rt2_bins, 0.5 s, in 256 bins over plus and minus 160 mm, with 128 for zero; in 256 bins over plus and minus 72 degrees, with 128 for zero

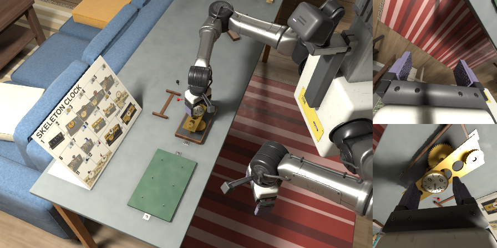R 466 -175 896, 1 1 -100, 87 50 1, 72. L 377 311 1086, 0 0 -100, 0 -100 0, 94. Base. Camera 629 693 1946, -8 -60 -80, -99 13 0

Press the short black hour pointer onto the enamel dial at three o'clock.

0 148 41 125 128 128 110 59 128 128 128 128 128 128 0 128 128 128
